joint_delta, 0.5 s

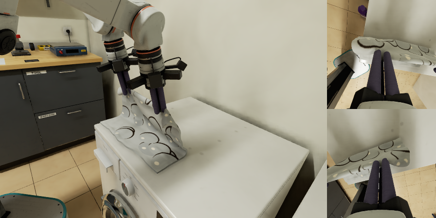R joints 128 -8 34 65 -7 -63 -21, 733 76 160, 20 15 -97, 95 -27 15, 9. L joints 157 2 11 111 -14 -45 114, 596 205 158, 20 14 -97, 95 -28 15, 9. Torso joints 693. Camera 777 -424 406, -6 90 -44, 99 10 6

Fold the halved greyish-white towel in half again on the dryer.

R521509524488485505507498 L540491487491496480501497 T499
